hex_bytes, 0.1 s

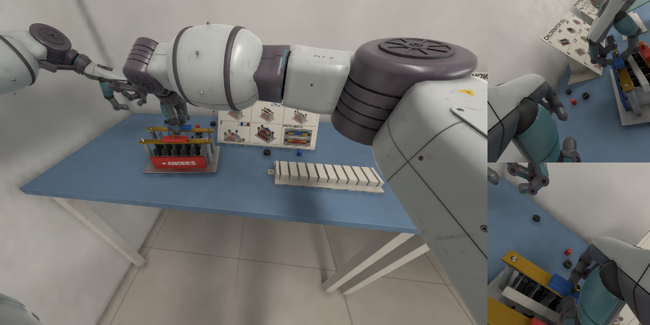R -225 295 528, 2 100 1, -1 -1 100, 8, tips 24 37 134, 27 75 135, 9 56 79. L -437 256 636, 13 99 6, -91 14 -39, 18, tips 25 -32 134, 25 -85 135, 9 -55 92. Camera 409, 0 65 76, 100 0 0

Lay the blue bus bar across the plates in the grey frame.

8018028067E57E2801FFF800800800800800800800800800801801800800800800D85800800800800800800800800800
